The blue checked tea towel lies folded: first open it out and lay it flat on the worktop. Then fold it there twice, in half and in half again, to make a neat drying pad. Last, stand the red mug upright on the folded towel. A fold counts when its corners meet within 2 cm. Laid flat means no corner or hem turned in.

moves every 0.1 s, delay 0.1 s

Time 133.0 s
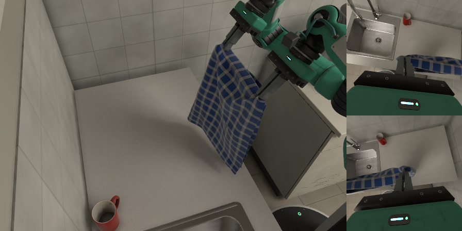C548 R535629436447583482468500595004e588654498 L553628384447583483468499595004e607595305

hold
hold
hold
hold
hold
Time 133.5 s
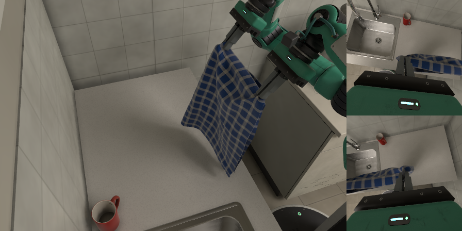C548 R535629436447583482468500595004e588654498 L553628384447583482468499595004e607595305

hold
hold
hold
hold
hold
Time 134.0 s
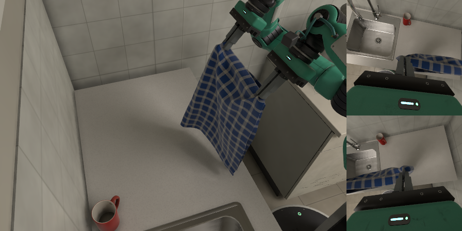C548 R535629436447583482468500595004e588654498 L553628384447583482468499595004e607595305

hold
hold
hold
hold
hold
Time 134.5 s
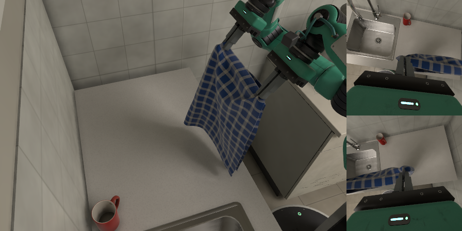C548 R535629436447583482468500595004e588654498 L553628384447583482468499595004e607595305

hold
hold
hold
hold
hold
